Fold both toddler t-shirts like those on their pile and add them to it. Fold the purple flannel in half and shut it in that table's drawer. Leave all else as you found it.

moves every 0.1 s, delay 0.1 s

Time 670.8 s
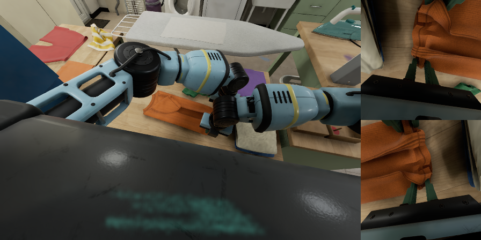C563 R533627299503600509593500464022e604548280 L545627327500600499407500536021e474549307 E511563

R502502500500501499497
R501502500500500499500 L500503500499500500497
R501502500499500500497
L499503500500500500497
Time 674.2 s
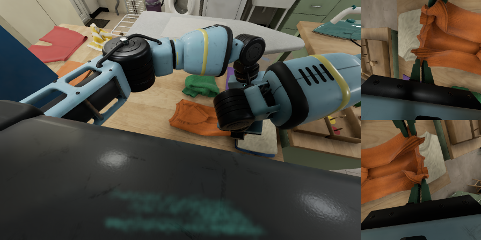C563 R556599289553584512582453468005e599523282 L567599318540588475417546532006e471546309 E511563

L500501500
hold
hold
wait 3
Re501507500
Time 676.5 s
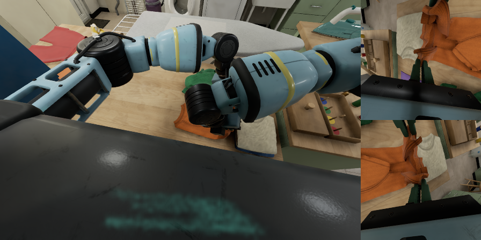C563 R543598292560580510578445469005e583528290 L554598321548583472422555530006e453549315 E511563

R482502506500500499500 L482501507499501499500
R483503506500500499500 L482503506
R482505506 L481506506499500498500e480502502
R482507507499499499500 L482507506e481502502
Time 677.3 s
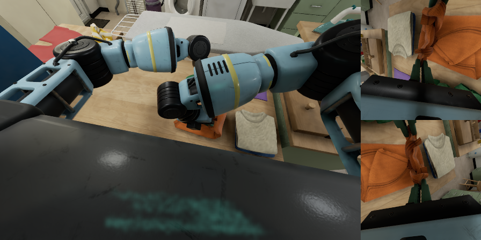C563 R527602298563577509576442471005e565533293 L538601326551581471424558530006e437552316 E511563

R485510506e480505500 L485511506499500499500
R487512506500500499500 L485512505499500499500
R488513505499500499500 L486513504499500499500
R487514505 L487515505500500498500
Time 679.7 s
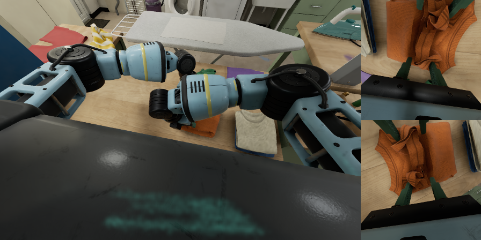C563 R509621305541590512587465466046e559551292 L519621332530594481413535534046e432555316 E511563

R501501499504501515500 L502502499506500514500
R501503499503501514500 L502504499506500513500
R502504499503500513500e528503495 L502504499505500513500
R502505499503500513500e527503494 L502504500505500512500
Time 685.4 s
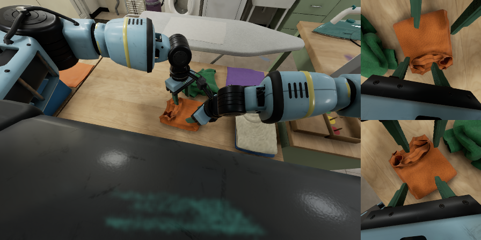C563 R514612314463587531565500576070e606540279 L501609331506600494430500429056e425537317 E511563

R510508503502487503500 L505503486501484502500
R510511503501487503500 L506504485502484503500
R508511503502488503500 L506506485502484504500
R506512503502489503500 L505507488502485504500
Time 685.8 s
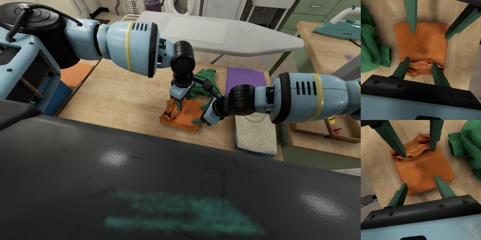C563 R519616315453584525547500588070e611540275 L503610325504600498449500414056e427536317 E511563

R503511502501492502500 L503508493501490503500
R501510501501496501500 L502510497501495501500
R500509500 L501512499500498500500
R499508500 L501512499e503504500
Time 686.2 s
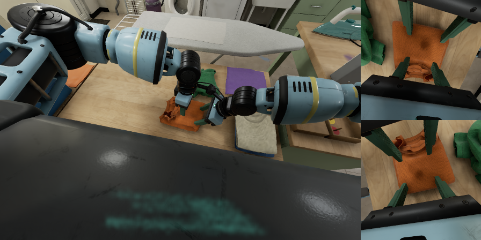C563 R520620316447582521537499593070e612542275 L505614321500600500464500407056e431537317 E511563

R499508501 L501513500e504504500
R500507501 L501513500
R500506500 L500512499
R500504500 L500509500
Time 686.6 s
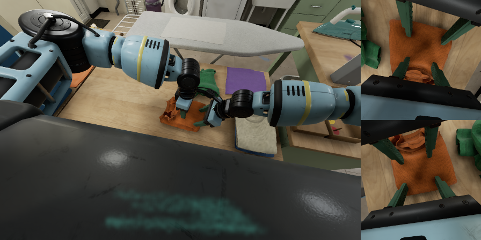C563 R520624316447582521536499593070e611544275 L505620321500600500464500407056e433540318 E511563

R500503500 L500506500
hold
hold
hold
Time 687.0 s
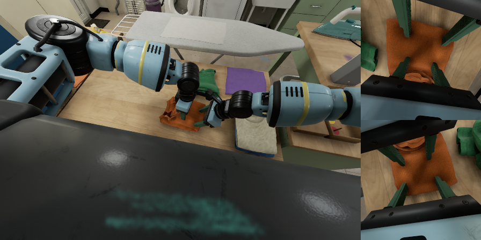C563 R520625316447582521536499593070e611545275 L505622321500600500464500407056e433541318 E511563

R500503500 L500503500
R500504500 L500506500
L499505501
L498502502
L494501502
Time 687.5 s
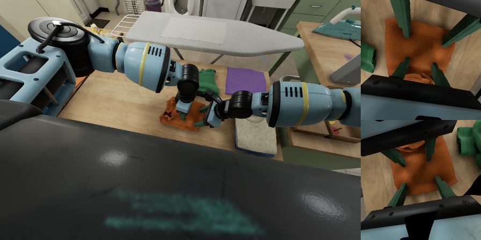C563 R520625316447582521536499593070e611545275 L505624321500600500464500407056e433542318 E511563

L491501502
L489500504
L488500505
L488500505
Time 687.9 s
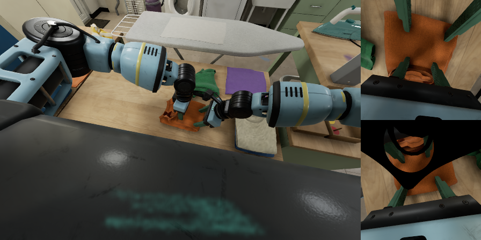C563 R520625316447582521536499593070e611545275 L502624322500600500464500407056e430542317 E511563

L488500505
L489500505
L489500505
L490501505
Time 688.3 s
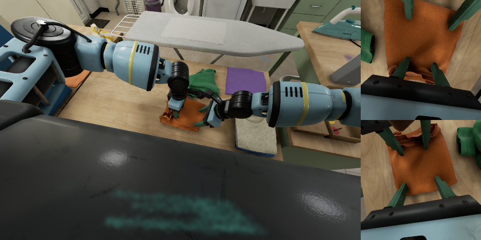C563 R520625316447582521536499593070e611545275 L497624324500600500464500407056e425542317 E511563

L491501504e493496499
L491501504
L491500504
L490501503
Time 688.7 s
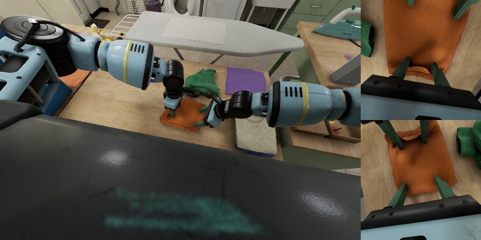C563 R520625316447582521536499593070e611545275 L493624326500600500464500407056e422541317 E511563

L490501504
L491500504
L491500504
L490501505
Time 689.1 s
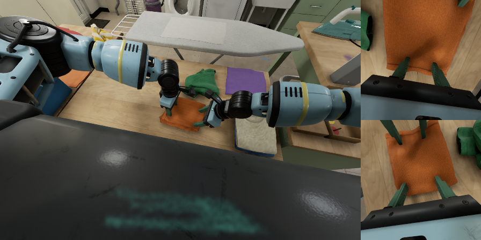C563 R520625316447582521536499593070e611545275 L489624327500600500464500407056e418541316 E511563

L489501505
L489501504
L489501504
L490501505
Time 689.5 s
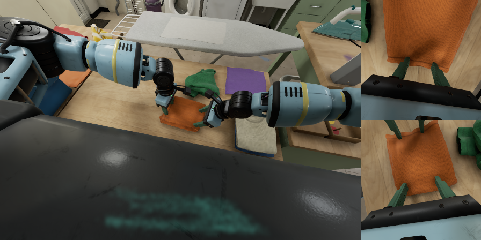C563 R520625316447582521536499593070e611545275 L484625329500600500464500407056e414541315 E511563

L491501505
L491501504
L491501504
L492500503
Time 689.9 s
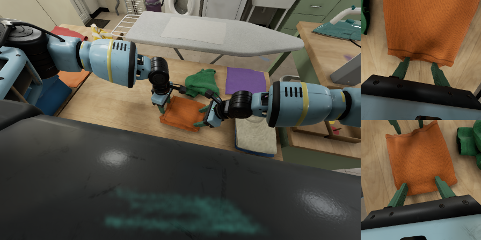C563 R520625316447582521536499593070e611545275 L480625331500600500464500407056e411541314 E511563

L494498503
L495490503e496491499
L496483503
L496481502
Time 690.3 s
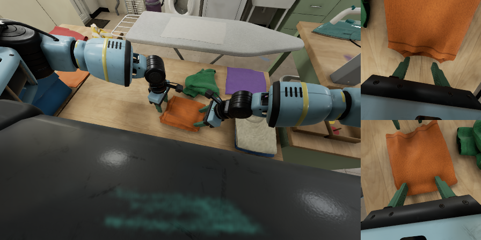C563 R520625316447582521536499593070e611545275 L477623332500600500464500407056e408540313 E511563

L496483502
L497490501
hold
L500500500
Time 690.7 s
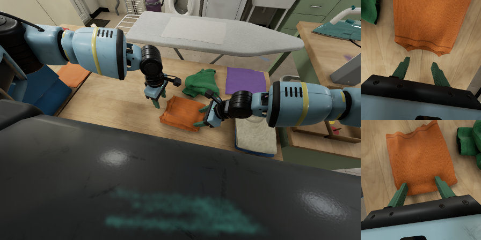C563 R520625316447582521536499593070e611545275 L476616333500600500464500407056e406536312 E511563

hold
R500503500500499500500
R501503499500496500500 L498497497
R502503499500493499500e496494504 L496495495500499500500
R502503499500490499500 L494493493500498500500
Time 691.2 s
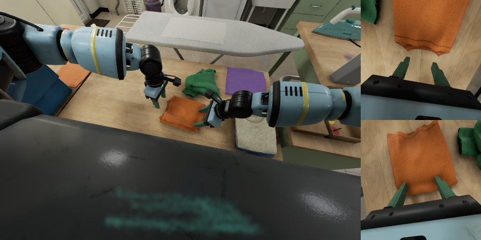C563 R520625316446582520534499594070e611545275 L475616332500600500464500407056e405536312 E511563

R502503498500488499500 L494493491500498500500
R503503498500486500500 L494492490
R502503498499485500500 L493491490500498500500
R501502497499485500500 L494492490
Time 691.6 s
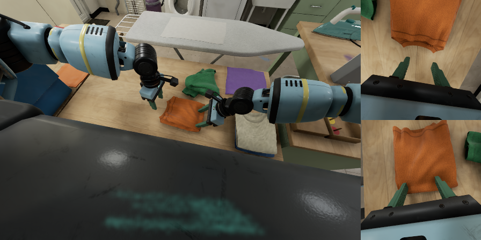C563 R521625315444582511517499598070e611544276 L473612329500600500466500406056e402534310 E511563

R500502497500485500500 L494493490500498500500e493493496
R500502497500486500500 L495494491
R499502497499487500500 L496494492499499500500
R498502498499487500500 L497495492499499500500
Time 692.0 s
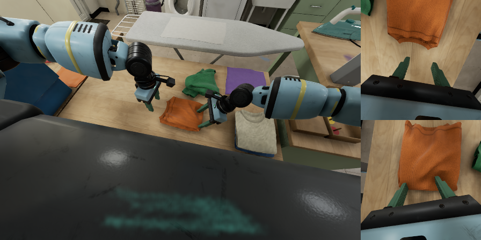C563 R521625315443582499496499600070e610548275 L470609324500600501469501405056e398532309 E511563

R498502498499486500500 L497494493500499500500
R497502498499486499500e490504507 L497495493500499500500
R497501499499487499500 L497495493500499500500
R496501499499487500500 L497495493500499500500
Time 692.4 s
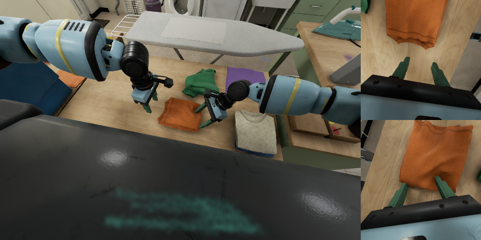C563 R521625314444582488477499597070e607551277 L469607321500600500470500405056e396531307 E511563

R496502498499487500500 L497495494500498500500
R496502498499487500500 L497496494
R497502498499487500500 L498496494
R496502499499487500500e485501509 L498497494500499500500
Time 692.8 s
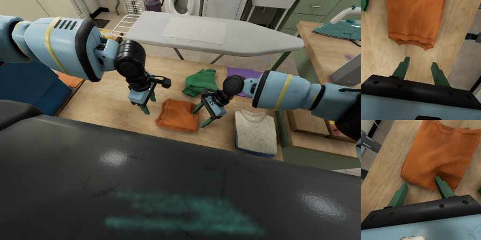C563 R519625314448582477459499591070e603553280 L467604318500600500472500404056e394530306 E511563

R496501499500486499500 L499497494
R496501498500486499500 L499497494499499500500
R496502498499487500500 L499497494499499500500
R495502498499487500500 L499497493500499500500
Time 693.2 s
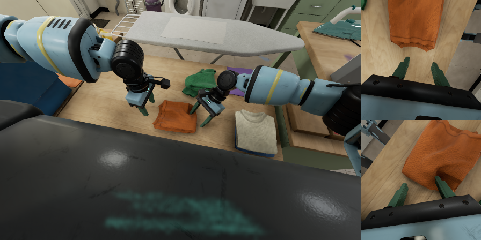C563 R518625314453582468442499581070e597553283 L467603315500600500473500404056e393529305 E511563

R495502498500487499500 L500497493500499500500
R494502497500487499500 L500497494500498500500e502496500
R493502497499487499500 L500498494e502496500
R493501497499487499500 L500498494500499500500
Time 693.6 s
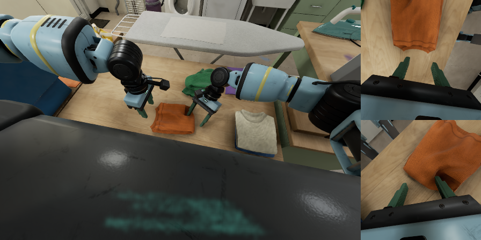C563 R516625313460582459428499569070e591554285 L467601312500600500475500403056e392528305 E511563

R493501496499487500500 L499497495500499500500
R493502495500486500500 L499497494
R493502495500486499500e480499506 L500497494500499500500
R493502495500487499500e479498506 L500497495500498500500
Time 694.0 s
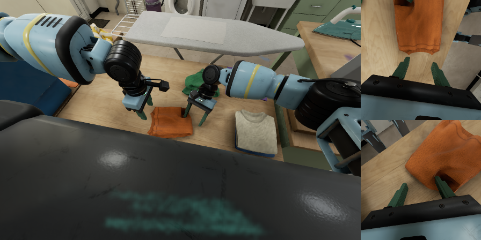C563 R513625312469582452416499554070e583555288 L467600310500600500477500403056e392527304 E511563

R493502495499487499500 L500497494
R493502492499488499500 L500498493
R493502490500489500500 L500498494500499500500
R492503487500489500500 L500497493
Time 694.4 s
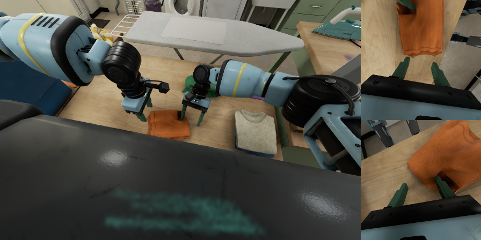C563 R510625310478582447407500537070e576555290 L467599307500600500478500402056e392527304 E511563

R491503484500490499500 L501497492500499500500
R492503483500491499500 L501498493
R494503485499492499500 L501499495500499500500
R497503490499495499500
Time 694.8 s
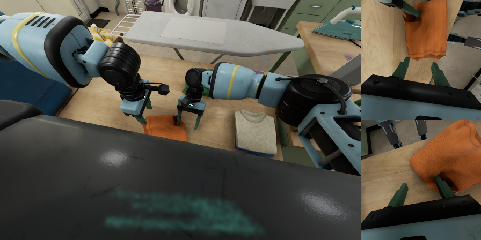C563 R506625304486582445403499524070e572556290 L467598304500600500480500402056e392526304 E511563

hold
L500500500
hold
hold
L502505502499504500493
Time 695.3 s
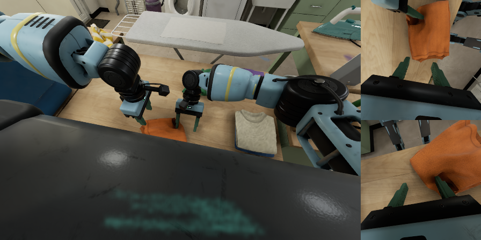C563 R505625302488582444402499520070e572556290 L467598303500600500481500402056e392526304 E511563

L504510505498509499500
L505514506498512498493
L505515507499513498500
L505517507499514498493
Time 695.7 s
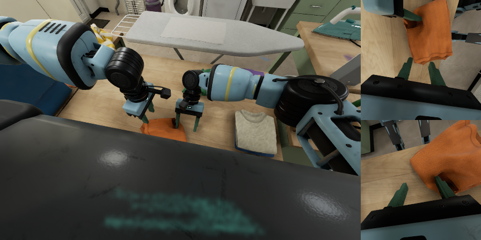C563 R505625302488582444402499520070e572556290 L469603305502600498467498406042e393528305 E511563

L505518508498515498500
L505519507498516498493
L505518506498517498500e506507504
L504517504498517498493e507506504
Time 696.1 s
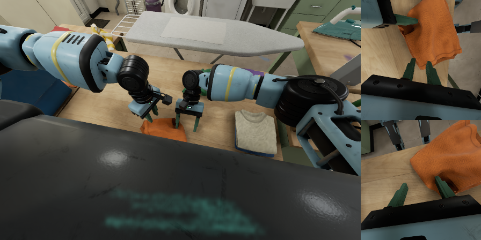C563 R505625302488582444402499520070e572556290 L471611308503600495446497416028e395533307 E511563

Re498497501 L503516503498516498500
L502515502499511498493
L501514502500507499500
L500515500500503499495
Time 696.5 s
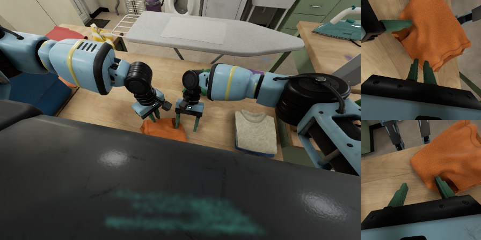C563 R505625302488582444402499520070e571555291 L472617310505600491430497428014e397536308 E511563

L501515500
L500513500500500500500
L500512500
L500510500500500500497
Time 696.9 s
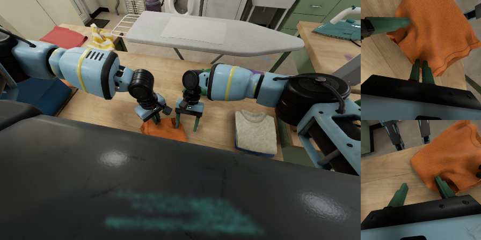C563 R505625302488582444402499520070e571555291 L472623310505599491429497430008e398540309 E511563

L500508500
L500504501500500500508
hold
hold
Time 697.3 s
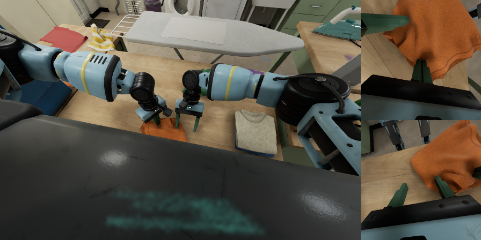C563 R505625302488582444402499520070e571555291 L472626310505599491429497430006e399541309 E511563

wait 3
R504502500
R506502500
R508502501
R510502502
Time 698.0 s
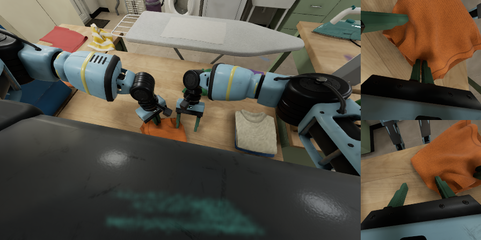C563 R506625302488582444402499520071e572555291 L472626310505599491429497430006e399541309 E511563

R510501502
R510501501
R509499501
R508496502
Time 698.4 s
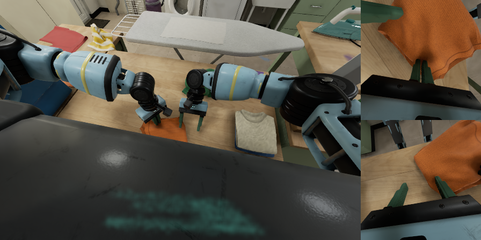C563 R510625303488582444402499519071e575555290 L472626310505599491429497430006e399541309 E511563

R507489502
R505483501
R504483501
R503486501
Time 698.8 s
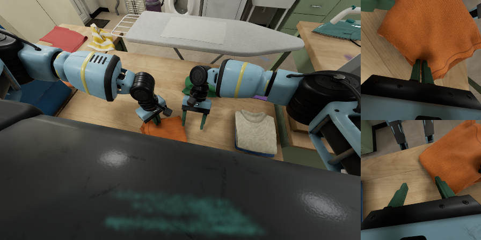C563 R513621303489582444402500519070e578552290 L472626310505599491429497430006e399541309 E511563

R502492501
R501497500
Re499496501
hold
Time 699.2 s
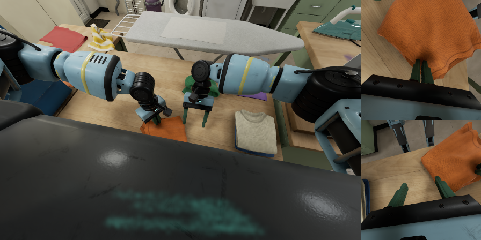C563 R514617304489582444402500519070e579550290 L472626310505599491429497430006e399541309 E511563

hold
R498500499501504500493
R497499498502509499500
R497498498503511499493
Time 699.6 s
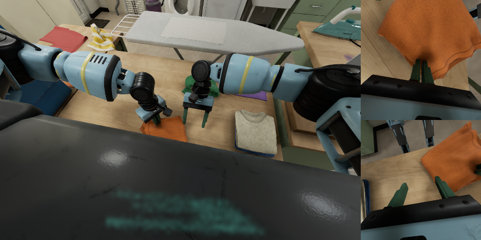C563 R513617303488582445402500522066e580549290 L472626310505599491429497430006e399541309 E511563

R496497497504512499493
R495497496504514498493
R494497495504516498493
R494497495504517499493e514491496
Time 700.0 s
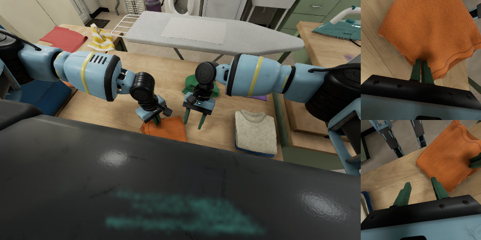C563 R512616302480586452408500539052e585547289 L472626310505599491429497430006e399541309 E511563

R494497495504517499493e513489496
R494497495504517498493e512489496
R493498494504518498493e511490496
R493498494505518498493e509489497
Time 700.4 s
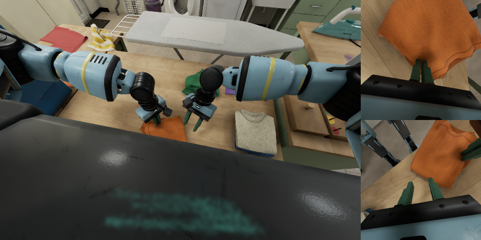C563 R509614300471589464421499562038e591543287 L472626310505599491429497430006e399542309 E511563

R493498494505518498493e507488498
R493499495505517498493e504487499
R493499495504517499493e502486499
R492499494503517499493
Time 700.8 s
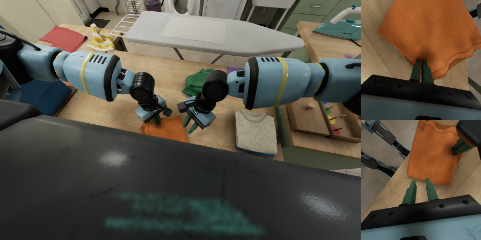C563 R506613297466592480440496580024e594537286 L472625310505599491429497430006e399541309 E511563

R492499494503516498493
R491500494502516497493
R491500495501516497495
R490502495500516497500
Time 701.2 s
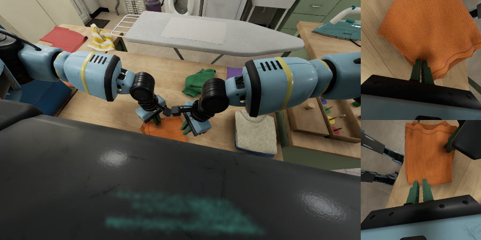C563 R502613294465593493462493592010e592532287 L472626310505599491429497430006e399541309 E511563

R489502495500516498500
R488502494501516498500e484494505
R488503494501516497500e481495506
R489503494500516497500e481498506
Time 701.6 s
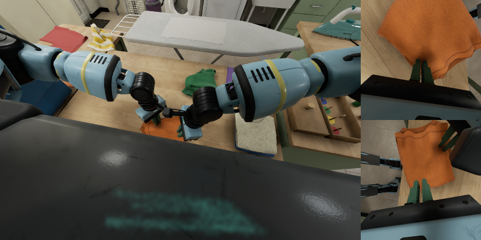C563 R498614292468595501485493599009e585530289 L472626310505599491429497430006e399542309 E511563

R490503494500516497503
R490502495501516497503
R491503495501516497497
R492504496501516498500
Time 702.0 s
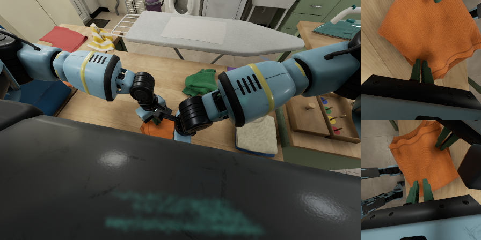C563 R493615289474596509508493599012e577530291 L472625310505599491429497430006e399541309 E511563

R492504497501516498500
R494504497501516497500
R496505498501515497500
R498505499500512498500
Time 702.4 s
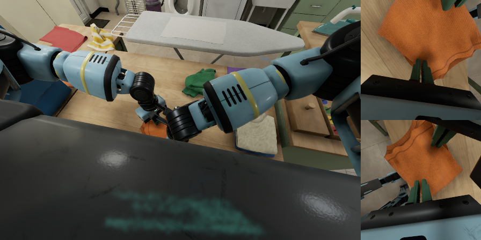C563 R490616287481597516532490594007e570532293 L472625310505599491429497430006e399541309 E511563

R499506500500508499500
R500509500
R501512500e496505500
R500513500
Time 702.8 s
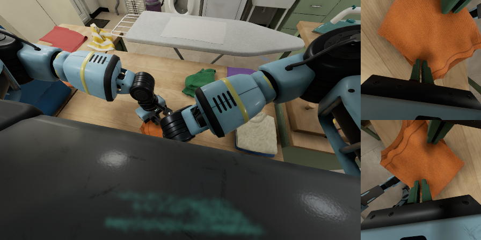C563 R489619287485597519543489589007e566535293 L472625310505599491429497430006e399541309 E511563

R500513500
R500512500500500500497
R500509500
R501506500500500500506
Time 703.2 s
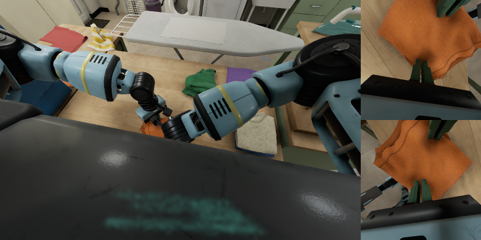C563 R489625287485597519543489590002e565538293 L472626310505599491429497430006e399541309 E511563

R501504500
hold
hold
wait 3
R505504501499496499500 L501502498500496500500
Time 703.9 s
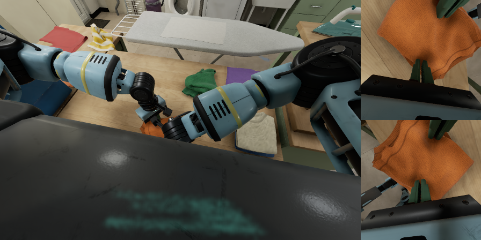C563 R489625287485597520543489589004e565539293 L472626310505599491429497430006e399541309 E511563

R510504502499492499500 L503502497500492500500
R515505503500489500500 L505501495500488500500
R517505503500487500500 L506501493500487500500
R518504502500486499500 L507502492500486500500e504501502
